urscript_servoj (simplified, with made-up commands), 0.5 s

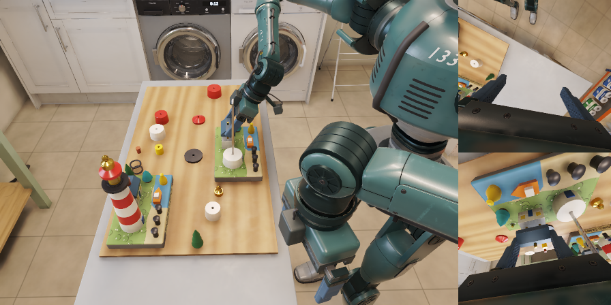R joints 90 65 -122 133 34 -69 100, 393 -277 963, 48 -13 -86, 27 96 0, 59. L joints 124 53 -117 111 -71 84 -128, 420 240 1149, 0 0 -100, 0 100 0, 110. Torso joints 504. Base. Camera 582 422 1595, -18 -67 -72, -96 27 -1
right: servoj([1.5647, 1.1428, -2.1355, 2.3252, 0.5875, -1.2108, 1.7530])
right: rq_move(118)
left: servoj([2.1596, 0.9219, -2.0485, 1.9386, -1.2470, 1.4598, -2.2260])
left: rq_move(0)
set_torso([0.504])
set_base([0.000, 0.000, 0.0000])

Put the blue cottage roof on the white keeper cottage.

right: servoj([1.5109, 1.1238, -2.1451, 2.2870, 0.5308, -1.1771, 1.7743])
right: rq_move(140)
left: servoj([2.1600, 0.9229, -2.0484, 1.9392, -1.2470, 1.4597, -2.2260])
set_base([0.000, 0.000, 0.0001])
